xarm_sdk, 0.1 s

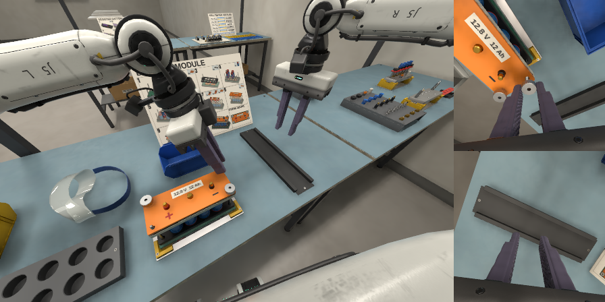R 459 -301 147, 0 0 -100, 88 48 0, 33. L 385 -73 137, -8 -33 -94, 98 -22 0, 24. Base. Camera 148 -23 425, 68 -20 -71, -28 -96 0
right.set_servo_cartesian([458.7, -300.5, 146.9, 179.8, -0.1, 118.7])
right.set_gripper_position(221)
left.set_servo_cartesian([384.8, -72.9, 137.3, -179.9, 19.8, 77.3])
left.set_gripper_position(156)
base.move(0.0, 0.0, 0.0)

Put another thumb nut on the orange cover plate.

right.set_servo_cartesian([458.5, -300.1, 147.2, 179.8, -0.1, 118.7])
left.set_servo_cartesian([381.9, -72.1, 130.3, -180.0, 19.8, 77.3])
left.set_gripper_position(98)
base.move(-0.1, 0.1, 0.0)
